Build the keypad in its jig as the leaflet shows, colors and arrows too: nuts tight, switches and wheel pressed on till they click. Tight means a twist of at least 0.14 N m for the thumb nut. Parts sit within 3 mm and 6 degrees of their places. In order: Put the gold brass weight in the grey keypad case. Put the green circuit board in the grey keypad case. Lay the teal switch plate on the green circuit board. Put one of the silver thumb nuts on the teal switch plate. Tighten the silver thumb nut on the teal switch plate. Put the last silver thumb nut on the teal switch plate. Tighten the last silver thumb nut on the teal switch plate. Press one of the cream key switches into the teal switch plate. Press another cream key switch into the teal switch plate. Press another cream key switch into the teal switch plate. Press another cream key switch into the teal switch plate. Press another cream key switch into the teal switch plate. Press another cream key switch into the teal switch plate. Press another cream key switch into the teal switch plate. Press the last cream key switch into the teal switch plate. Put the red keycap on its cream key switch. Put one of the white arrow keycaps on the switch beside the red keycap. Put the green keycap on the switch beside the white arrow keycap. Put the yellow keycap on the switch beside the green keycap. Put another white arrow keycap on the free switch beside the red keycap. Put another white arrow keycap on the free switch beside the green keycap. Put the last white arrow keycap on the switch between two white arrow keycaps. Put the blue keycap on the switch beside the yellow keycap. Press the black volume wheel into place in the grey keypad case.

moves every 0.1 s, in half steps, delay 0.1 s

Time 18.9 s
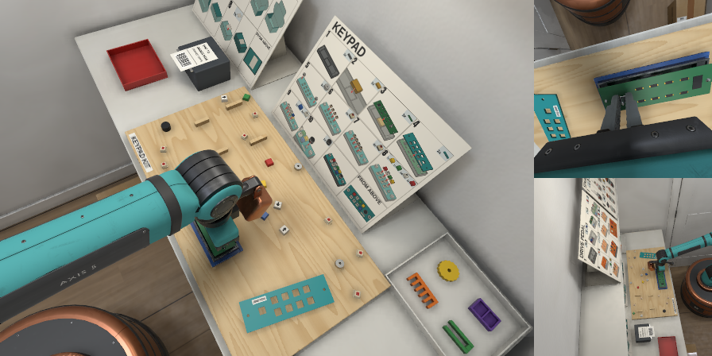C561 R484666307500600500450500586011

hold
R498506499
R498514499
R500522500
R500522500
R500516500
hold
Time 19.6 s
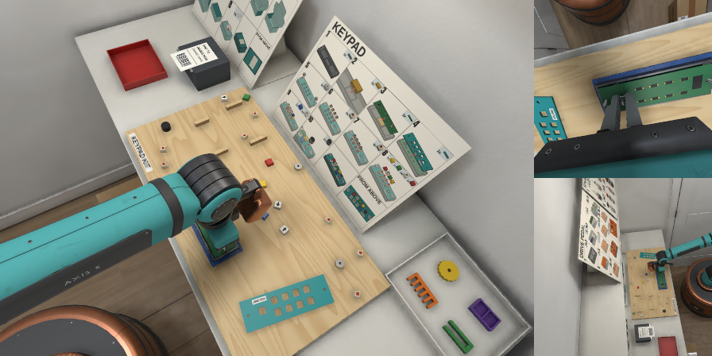C561 R484670307500600500449500586011

hold
R498500499
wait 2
R498500499500500500514
R498500499500500500511
R498500499
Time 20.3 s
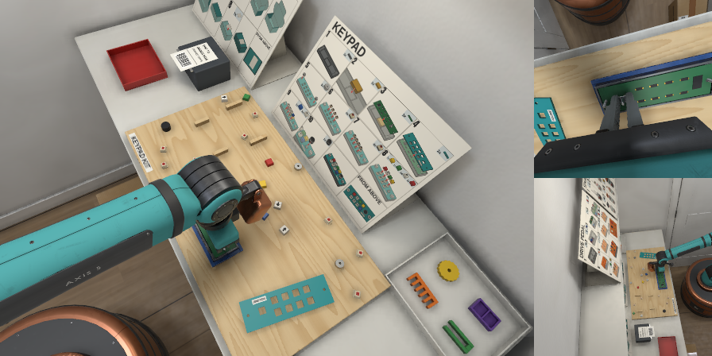C561 R484670307500600500449500586022

hold
R498484499
R498458499
R512442488500502500500
R537440469500506500500
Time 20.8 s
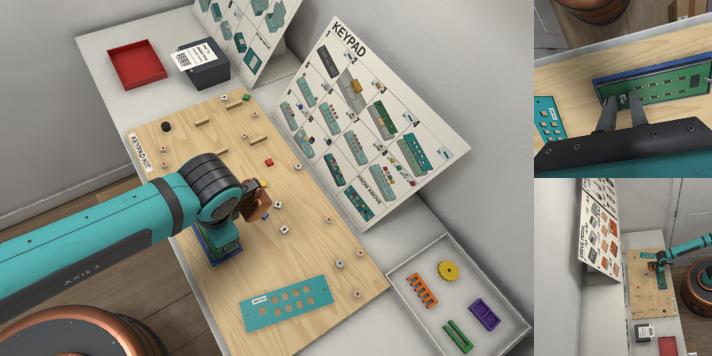C561 R485665306500600500450500586022

R565452445500510500500
R583470428500514500500
R591484416500516500540
R592492409500516500540
R594496407501516498540
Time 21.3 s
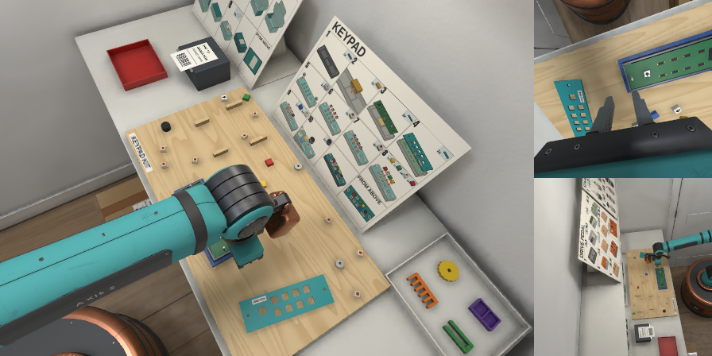C561 R501660292499600501458499591064

R598498407501518498522
R596508410498518499500
R593520414498516499500
R576532427498512499500
R554538447499508497500
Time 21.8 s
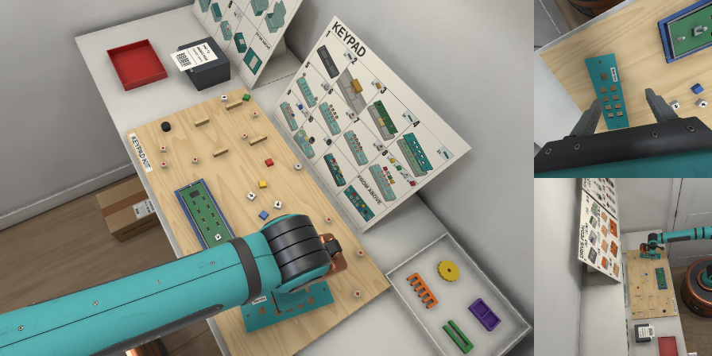C561 R517663278499600501467499594076

R530534468499506497500
hold
hold
R498502499500500500500
hold
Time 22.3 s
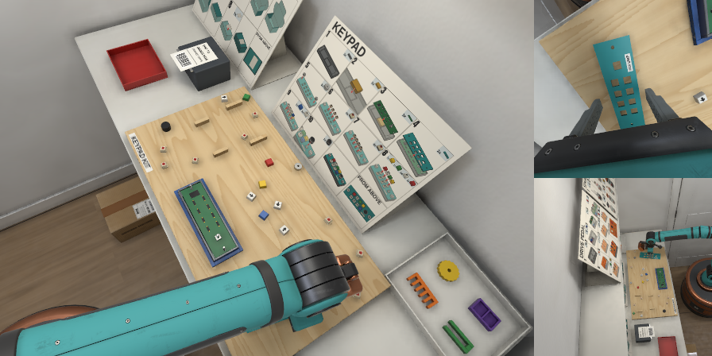C561 R521667274500600501469499595076

hold
R498498499
R499506502
R501520504
R501532504
R499540502
R498534499
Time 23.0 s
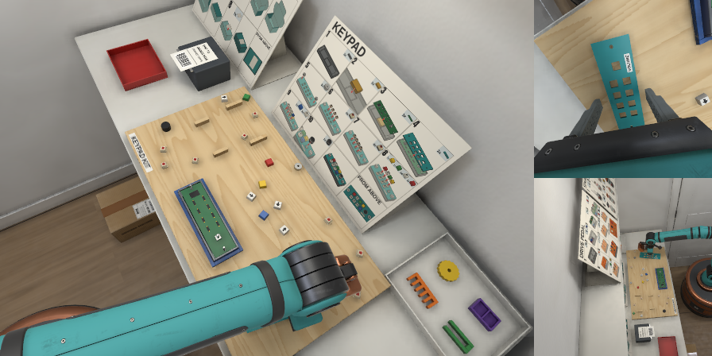C561 R521672274500600501469499595076

R498522499
hold
hold
hold
hold
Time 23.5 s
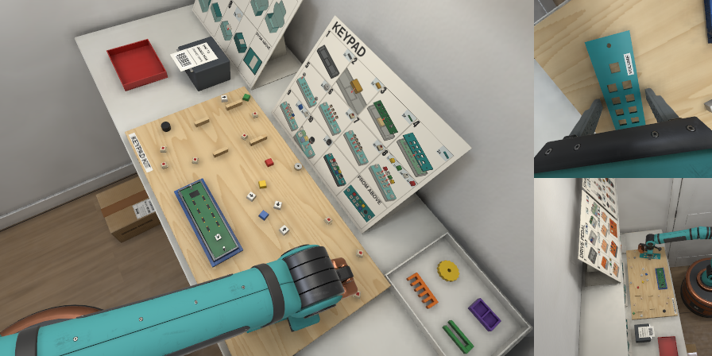C561 R521675274500600501469499595076

R498498499500500500460
R498498499500500500460
R498498499500500500460
R498498499500500500490
R498496499500500500490
R498490499500500500490
R497480501500498500500
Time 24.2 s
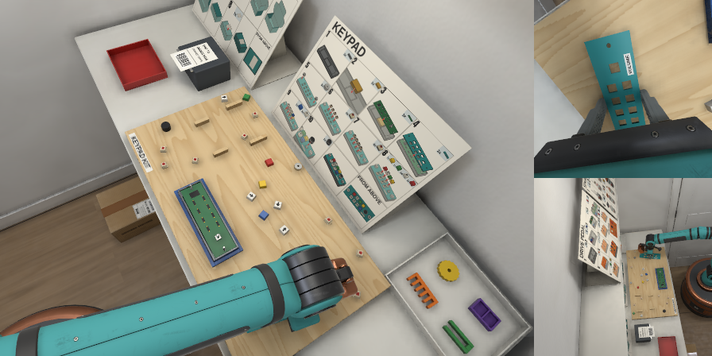C561 R521675274500600501469499595059

R494458506500484500500
R486438517500464500500
R463428538500440500500
R442432559501422498500
R422450575500410500500
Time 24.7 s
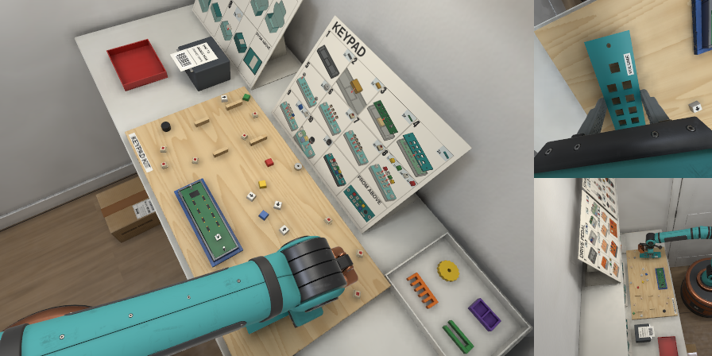C561 R517665279500600500446500584059

R414466583500404500500
R410482584500400500500
R411488583500400500500
R412494584501400502500
R416496585501400502500
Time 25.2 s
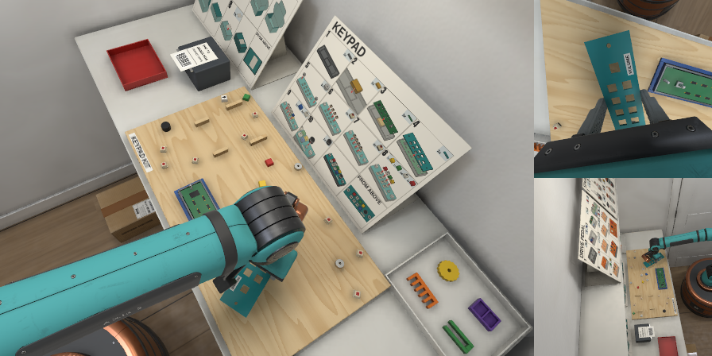C561 R503661293500600500409501541059

R412500587501400502500
R409504588500400502500
R403508590502402500500
R403510589502408500500
R417512574502428500500
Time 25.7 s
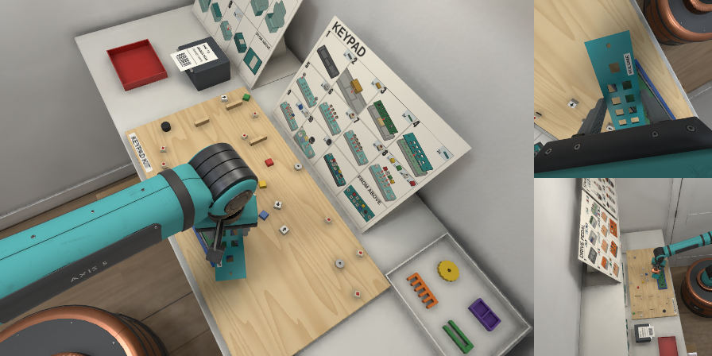C561 R486661310500600499403500476059

R439516554501450503500
R462514532501472503500
hold
hold
hold
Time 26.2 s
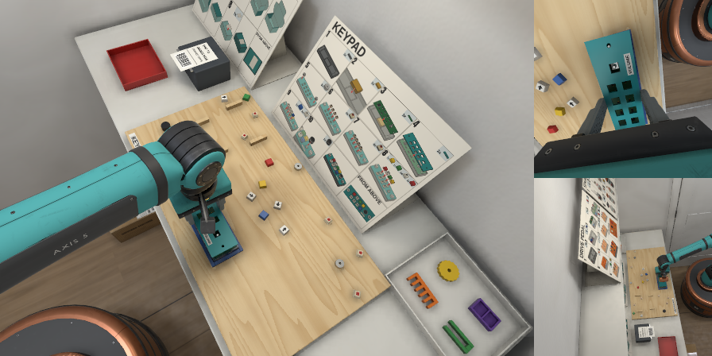C561 R476664319500600500414500450059

hold
hold
R502504497
R502510497
R502514497
R499514497
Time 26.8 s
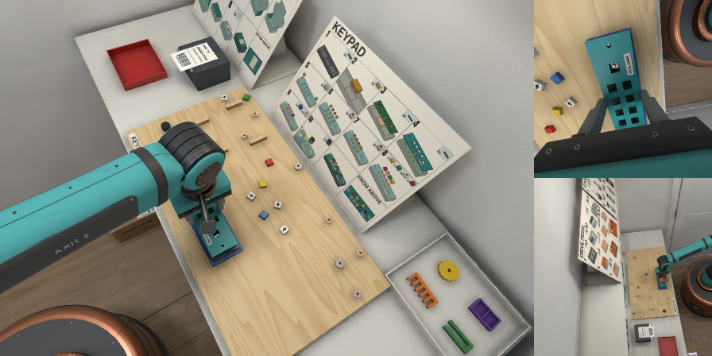C561 R477666319500600500414500450059

hold
R498506499
R498504499500500500500
hold
hold
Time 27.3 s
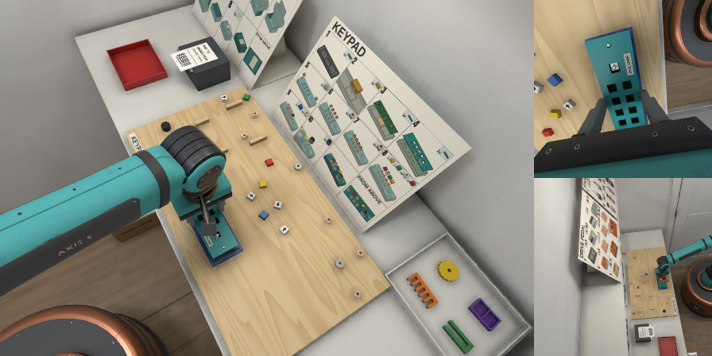C561 R477667318500600500414500449059

hold
R498504499
R499510497
R499516497
R499516497
R499512497
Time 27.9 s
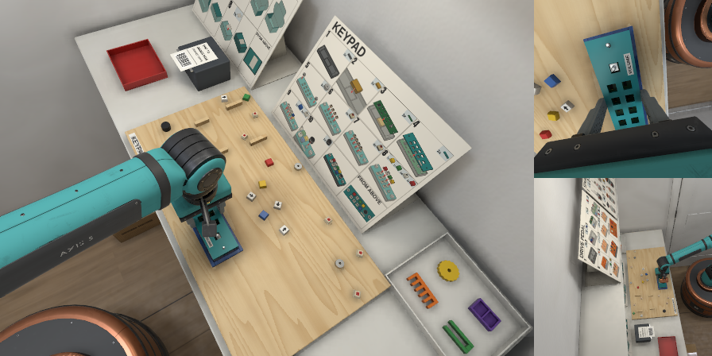C561 R477670318500600500414500449059

hold
hold
hold
R500500500501500498514
R500500500501500498513
hold
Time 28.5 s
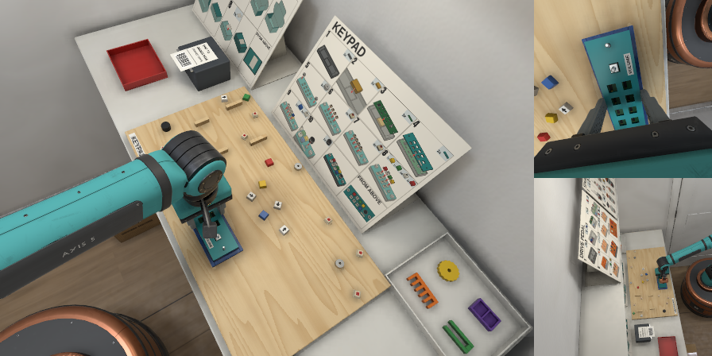C561 R477670318500600500414500449072

hold
R499484497500500500500
R499458497
R515440506500494500500
R544438528500484500500
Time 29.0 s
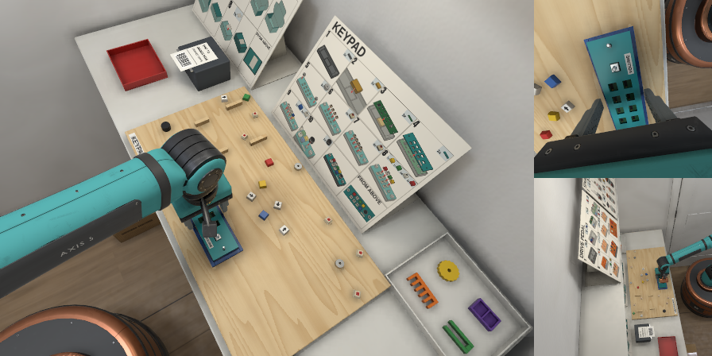C561 R477666318500600500414500449072

R572452550500470500500
R596470570500460500500
R607482578500454500500
R611490583500452500500
R612494582500450500460
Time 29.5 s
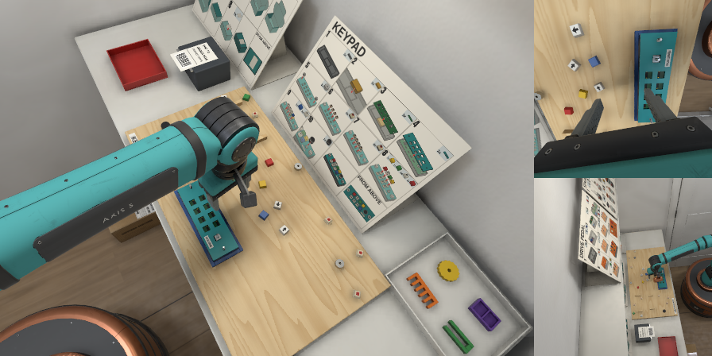C561 R496659332500600500431500427072

R613498579500450500500
R615500577502448499500
R617500577500450497500
R616506574501450497500
R612514572499454498500
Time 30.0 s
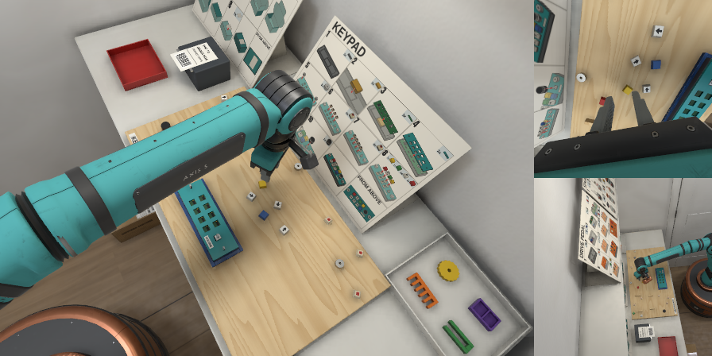C561 R518660347500600500459500409032

R598526561500460500500
R573536548500470500500
R548534530
hold
R510510506
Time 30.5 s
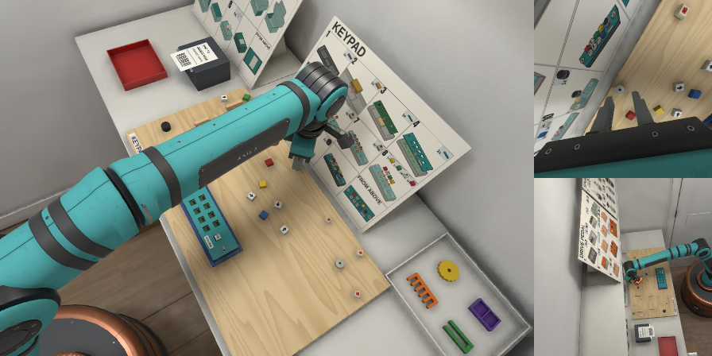C561 R530665355500600500474499403032

hold
hold
R499498498
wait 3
R499496496
hold
hold
R499512498
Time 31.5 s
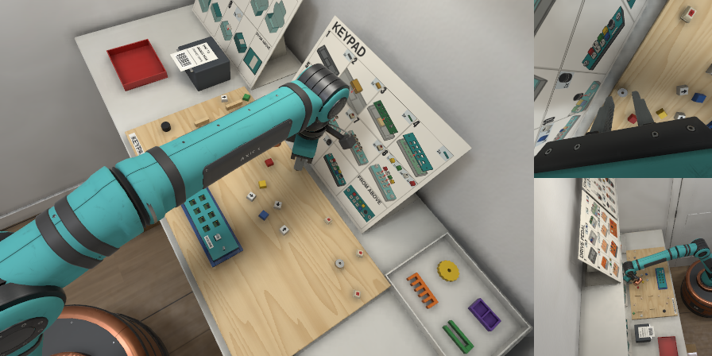C561 R531666355500600500474500403032

R499528498
R500540500500498500500
R500540500
R500526500
R498514499
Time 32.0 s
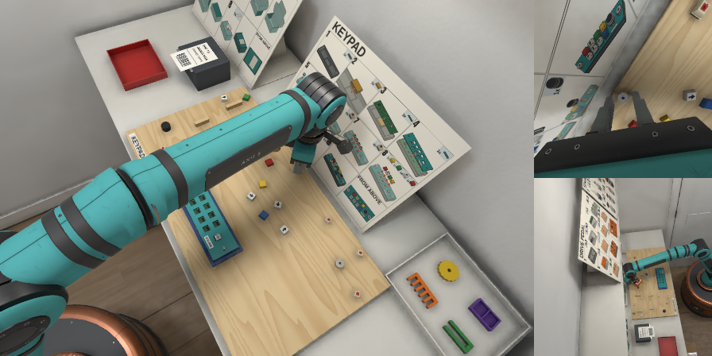C561 R531672355500600500475500403032

hold
hold
hold
R500498498500500500468
hold
hold
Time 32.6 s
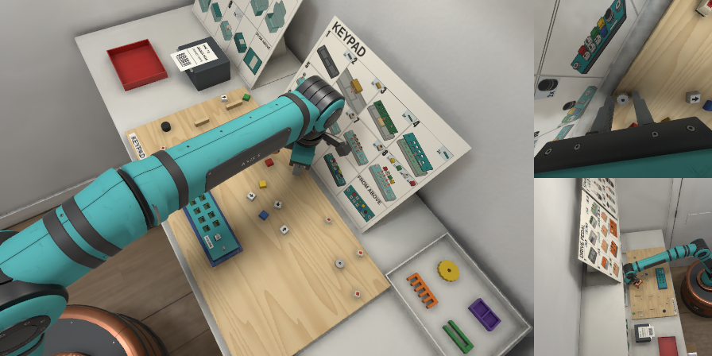C561 R531673355500600500475500403019

hold
R500496498
R500488498
R500476498
R491452496502492500500
R477432491502484500500
R446424480500470500500
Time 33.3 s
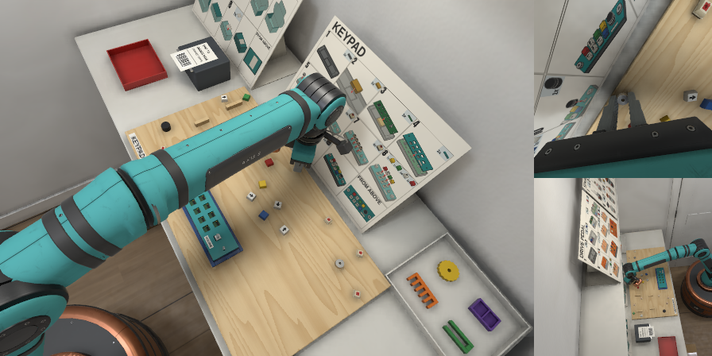C561 R530670355500600500477500403019

R415430469500462500500
R394452462500456500500
R380472461500452500500
R375486462500450500500
R372494464500450500500
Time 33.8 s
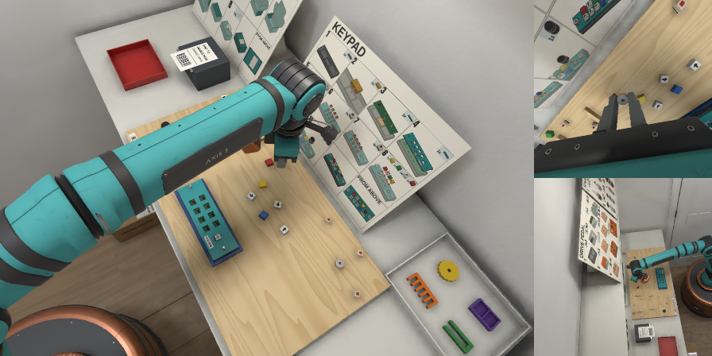C561 R511659349501600500506500400019

R372498465500450500500
R372502463500450500500
R373504462500450502500
R372504461499450502500
R370506459499452502500
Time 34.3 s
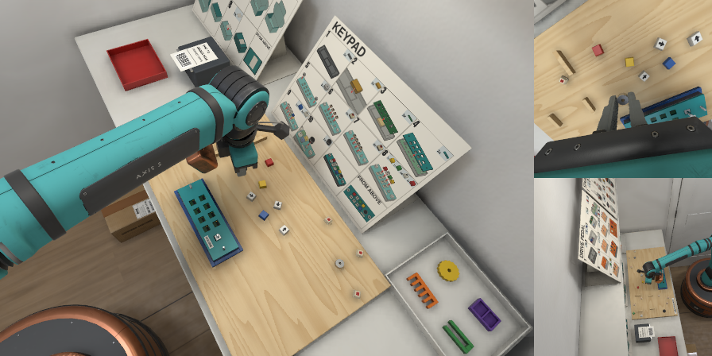C561 R487660342501600500539500408019

R372508459500454500500
R391514463500464500500
R418516470500476500500
R451514480499486502500
hold
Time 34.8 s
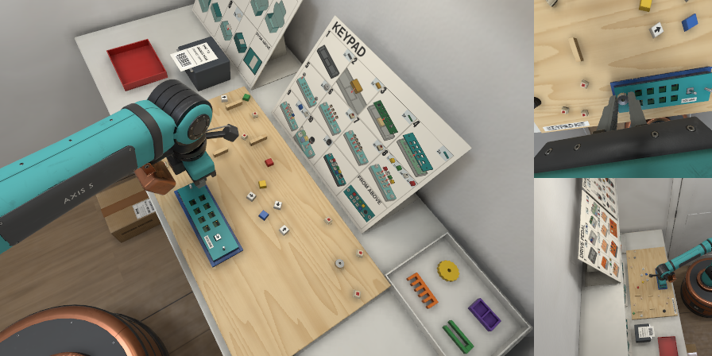C561 R468663336501600500558500419019

hold
hold
hold
hold
R497500498
R496502499
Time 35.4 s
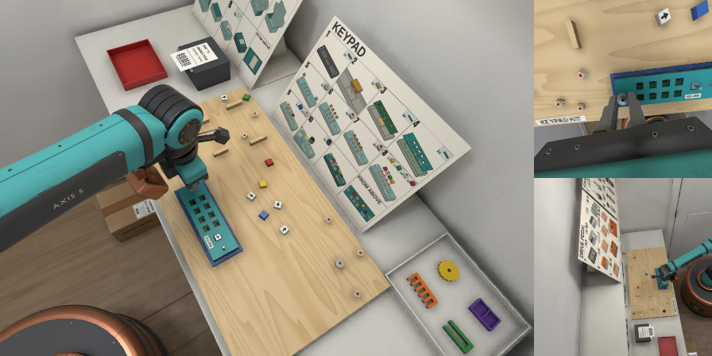C561 R466663336500600500560500420019

R496506499
R498508499
R498512499
R498516499
R498518499
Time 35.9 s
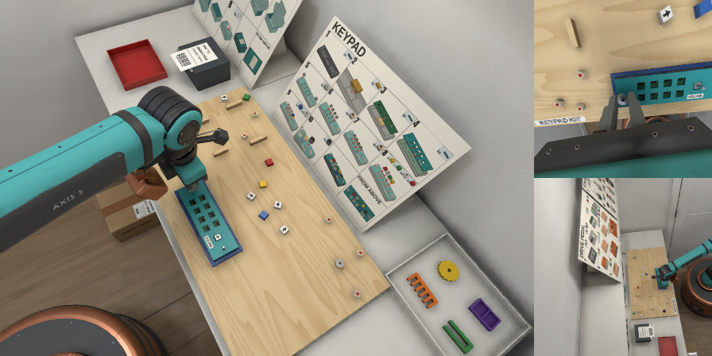C561 R466664336501600500560500420019

hold
hold
hold
R500498497500546500500
R500498497500592500500
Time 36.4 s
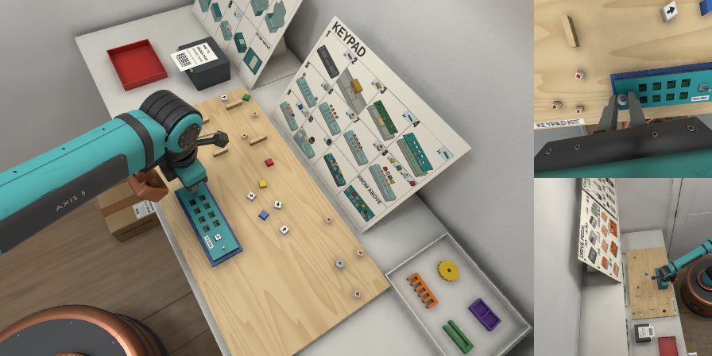C561 R466667336500600500552500414019

R499496497500632500500
R499496497500648500500
R499496496500654500500
R500496496500656500500
R500496496500656500500
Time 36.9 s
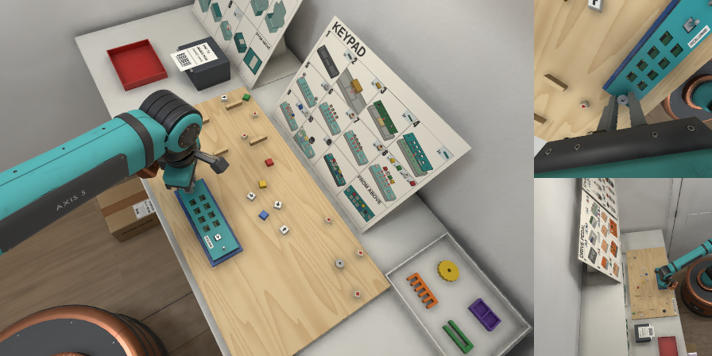C561 R466667336500600500469500405019

R501496496500656500500
R500496496500656500500
R500496494500658500500
R501496496500658500500
R500496496500658500500
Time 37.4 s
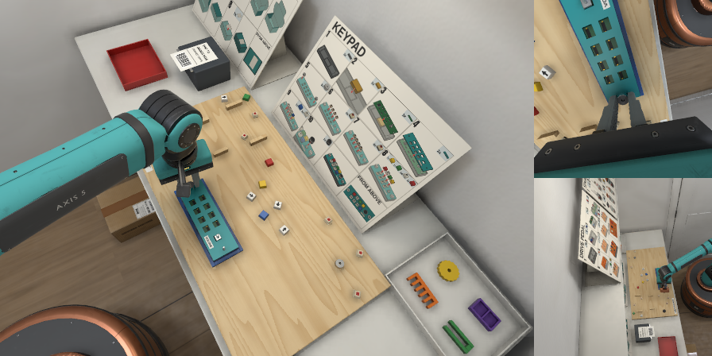C561 R466667336500600500401500488019

R499496496500656500500
R498496496500656500500
R499496496500656500500
R498494496500658500500
R499494496500658500500
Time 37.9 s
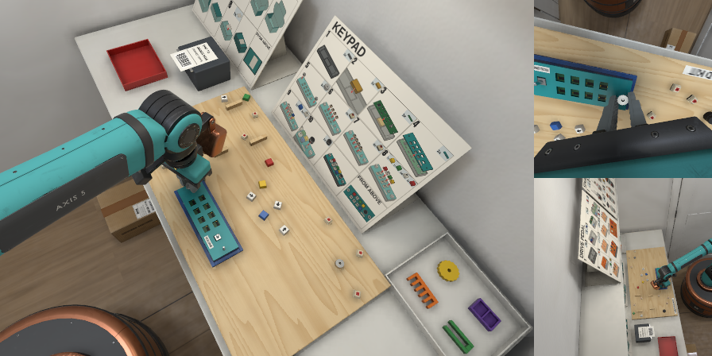C561 R466667336500600500439500579019

R499494496500658500500
R499494497500656500500
R499496496500654500500
R499496496500654500500
R498496498500656500500
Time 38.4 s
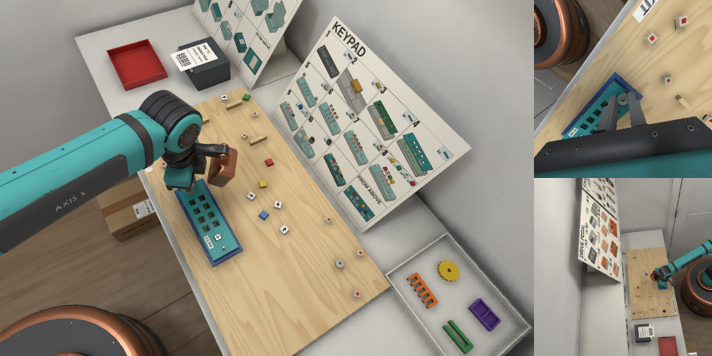C561 R466667336500600501537499593019

R498496499500656500500
R499496498500656500500
R499496498500656500500
R500496497500656500500
R501496498500656500500
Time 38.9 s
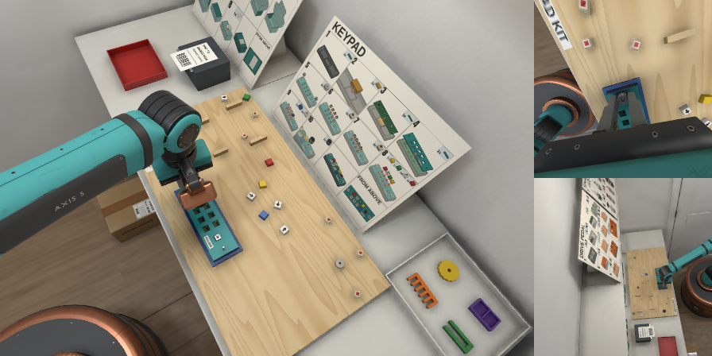C561 R466667336501600500597499526019

R501496498500648500500
R500496498500610500500
hold
R499496498500528500500
hold
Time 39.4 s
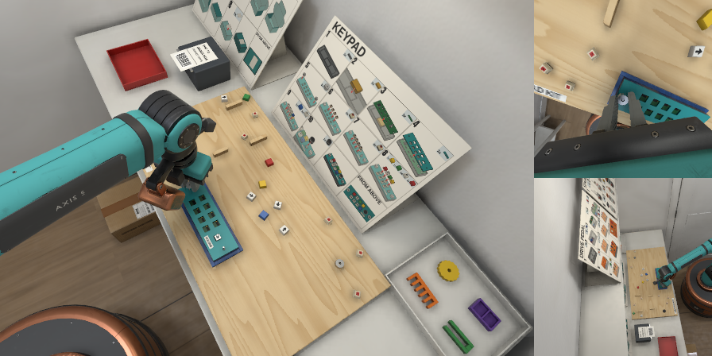C561 R466667336501600500592499460019

hold
hold
R499494498500500500514
R499494498500500500507
hold
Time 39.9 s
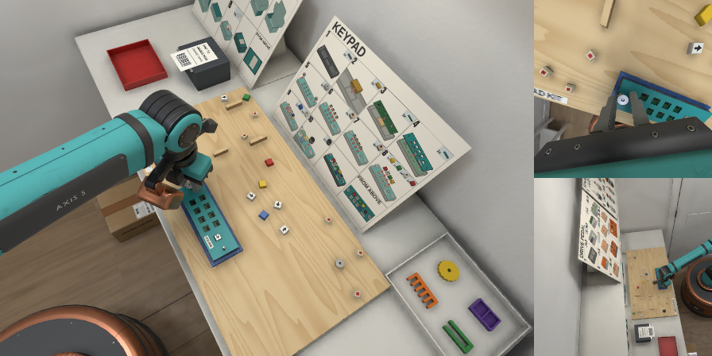C561 R466666336500600500591500458027

hold
R499498498500492500500
R501498497500454500500
R501498497500410500500
R500498496500372500500
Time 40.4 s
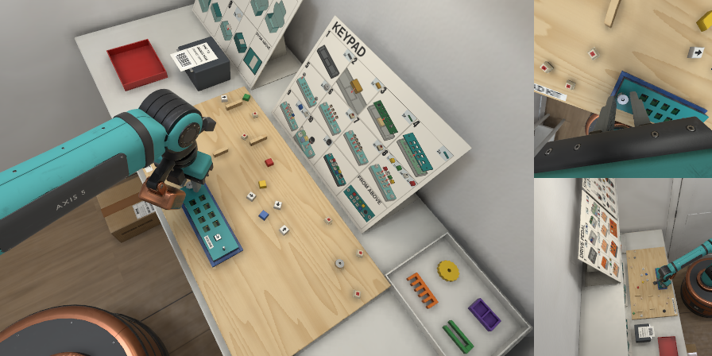C561 R466666336500600500597500475026

R499498496502354500500
R498498496500346500500
R498498498500344500500
R499498497501344498500
R498498499501344498500
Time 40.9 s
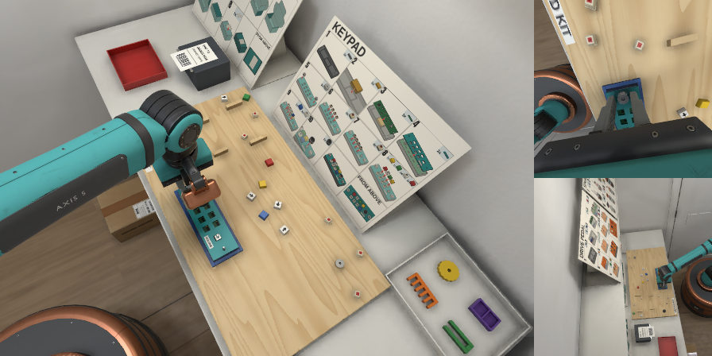C561 R466667336500600500574500568026

R499498499501344499500
R499498498500342500500
R500498500500342500500
R500498500500342500500
R500498500500344500500
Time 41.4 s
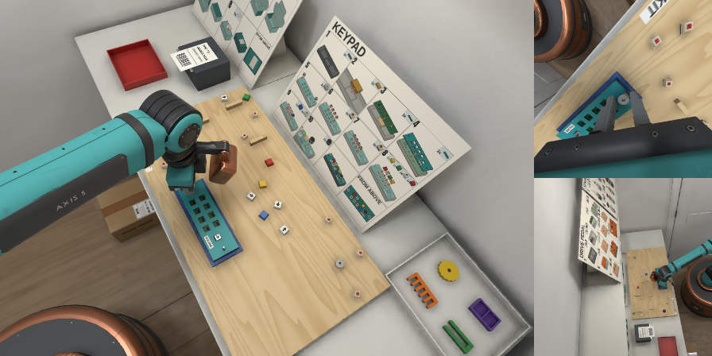C561 R466667336500600500478500598026

R500498498500344500500
R499498497500344500500
R500498497500344500500
R499496499500342500500
R499496498500342500500
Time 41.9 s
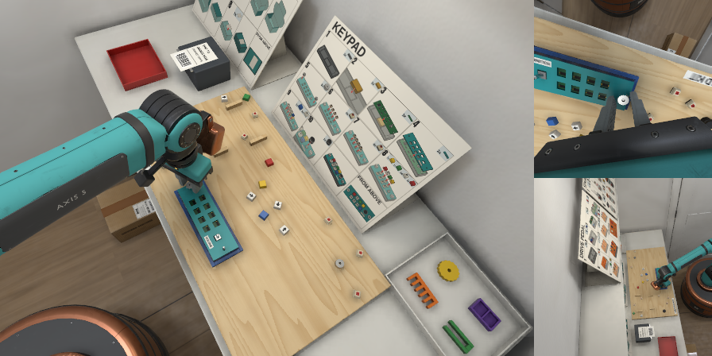C561 R466667336500600500405500531026

R499496498500342500500
R500496496500344500500
R498496498500344500500
R499496497500344500500
R498496499500344500500
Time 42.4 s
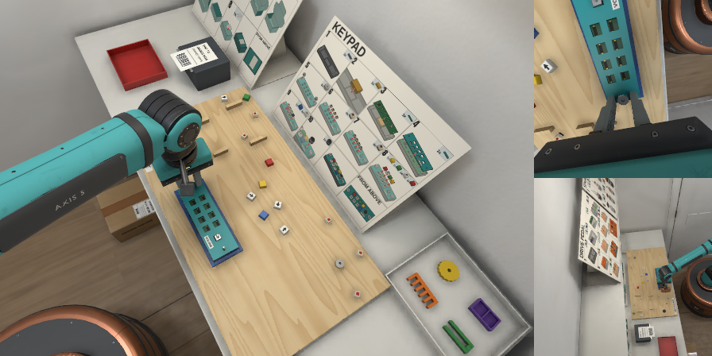C561 R466666336501600500433500426026

R500498497500342500500
R499498498498342501500
R498498496498350501500
R500498498500390500500
R500498498500436500500
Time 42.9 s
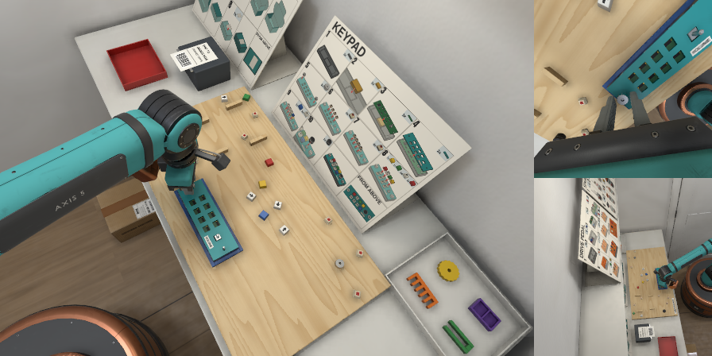C561 R466666336500600500519500402026

R498498498500472500500
R499498498
hold
hold
hold
R499498498500500500474
